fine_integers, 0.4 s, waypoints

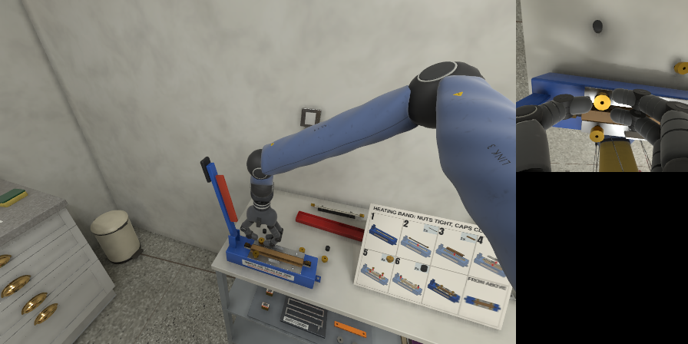R 715 92 85, 0 0 -100, -11 -99 0, 25, tips 0 -25 159, 15 23 160, -15 23 160. Camera 146 12 767, 83 14 -54, 16 -99 0
71462,9214,8470,-31343,1744,-67,2527,0,-2498,15868,1517,2263,16013,-1517,2294,16038

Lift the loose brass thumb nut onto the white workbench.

71436,9205,8485,-28199,13862,-19,2544,0,-2432,15867,1517,2276,16004,-1517,2240,16027
